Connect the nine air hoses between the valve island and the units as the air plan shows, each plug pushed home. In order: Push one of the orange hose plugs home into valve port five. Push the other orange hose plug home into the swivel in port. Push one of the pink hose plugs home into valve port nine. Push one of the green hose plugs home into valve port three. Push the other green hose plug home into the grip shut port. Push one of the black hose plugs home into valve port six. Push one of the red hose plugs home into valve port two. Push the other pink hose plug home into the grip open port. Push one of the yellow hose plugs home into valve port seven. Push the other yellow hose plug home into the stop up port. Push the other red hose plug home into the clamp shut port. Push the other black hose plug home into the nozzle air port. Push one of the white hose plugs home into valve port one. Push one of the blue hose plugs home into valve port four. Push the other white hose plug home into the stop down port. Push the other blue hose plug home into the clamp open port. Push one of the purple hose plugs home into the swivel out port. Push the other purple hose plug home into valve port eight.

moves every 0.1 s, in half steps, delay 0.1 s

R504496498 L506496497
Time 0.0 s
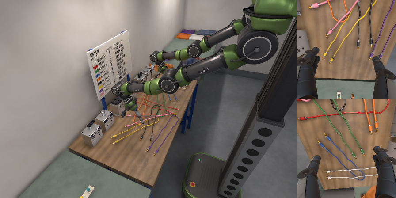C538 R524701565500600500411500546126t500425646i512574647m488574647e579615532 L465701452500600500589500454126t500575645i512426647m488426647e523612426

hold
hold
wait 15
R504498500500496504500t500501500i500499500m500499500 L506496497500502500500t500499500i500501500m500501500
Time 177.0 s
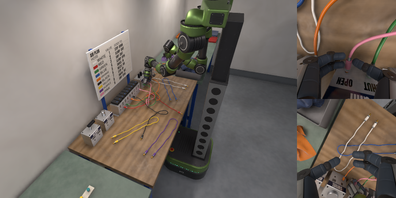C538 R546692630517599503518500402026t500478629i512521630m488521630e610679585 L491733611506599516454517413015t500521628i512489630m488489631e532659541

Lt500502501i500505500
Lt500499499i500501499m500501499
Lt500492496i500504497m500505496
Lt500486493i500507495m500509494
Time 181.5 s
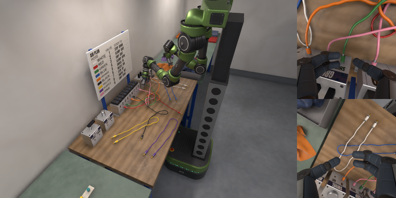C538 R546692630517599503518499402026t500478629i512521630m488521630e610679585 L485723590500597523460521411027t500522629i512479630m488479630e537672520

L448498335505470507500
L446498337501466506500
L446500339499466504500
L446498339496464502500
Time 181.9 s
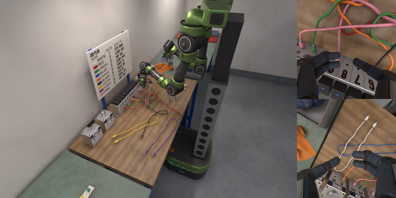C538 R546692630517599503518500402026t500478629i512521630m488521630e610679585 L477723564492596526474524406027t500522629i512479630m488479630e543677503

L446498339494464503500
L446496341492464501500
L448498341492464501500
L448498341492464499500
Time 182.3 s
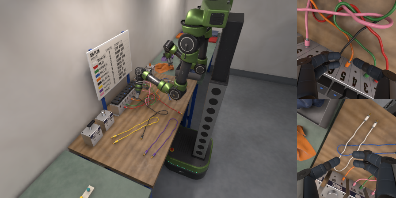C538 R546692630517599503518500402026t500478629i512521630m488521630e610679585 L468722539486596523492522403027t500522629i512479630m488479630e546679495

L446498339490464497500
L444498340490464497500
L444498340489462495500
L444498340489462493500
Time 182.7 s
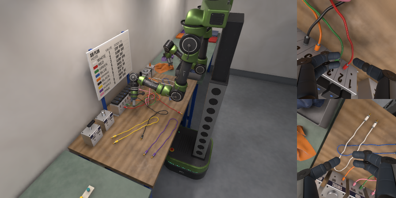C538 R546692629517599503518500402026t500478629i512521630m488521630e610679585 L459722513484597516512518402027t500522629i512479630m488479630e545679492

L442498340489462491500
L440498338489462491500
L440500338491462491500
L438500338491460491500
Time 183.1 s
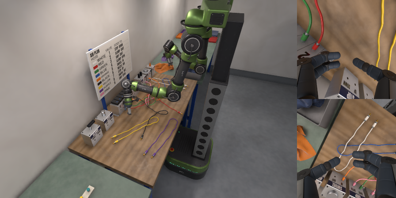C538 R546692629517599503518500402026t500478629i512521630m488521630e610679585 L450722488486599508532512406027t500522629i512479630m488479630e537677490

L439500344493460489500
L436502353495458489500
L443514380496460486500
L455534413498466486500
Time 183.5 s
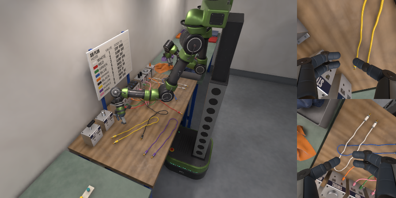C538 R546692629517599503518500402026t500478629i512521630m488521630e610679585 L440723463491600502553506415027t500522629i512479630m488479630e521673484

L474544451498474486500
L487544477499484490500
L497530494499492494500
L502516500
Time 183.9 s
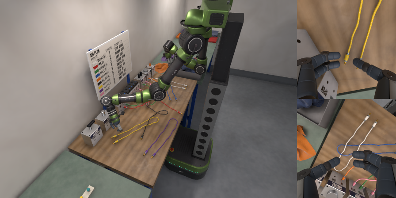C538 R546692629517598503518500402026t500478629i512521630m488521630e610679585 L434729451499600500566501425027t500522629i512479630m488479630e508665479

hold
hold
hold
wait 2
L502498502
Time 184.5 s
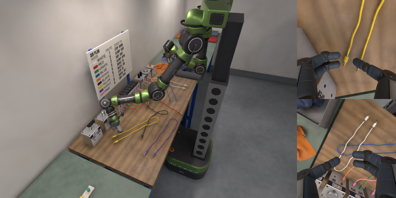C538 R546692629517598503518500402026t500478629i512521630m488521630e610679585 L434731451500600500567500426027t500522629i512479630m488479630e507665479

L502498504
hold
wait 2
L500500498500502500500
L493520491498514498500
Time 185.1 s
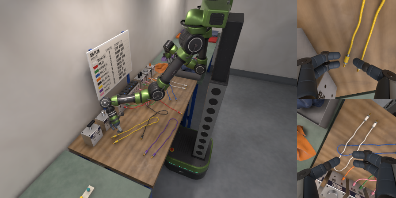C538 R546692629517598503518500402026t500478629i512521630m488521630e610679585 L434731452500600500567500426027t500522629i512479630m488479630e507665479

L484540482496526497500
L477554477496532497500
L475554477496530497500
L484548482496522499500
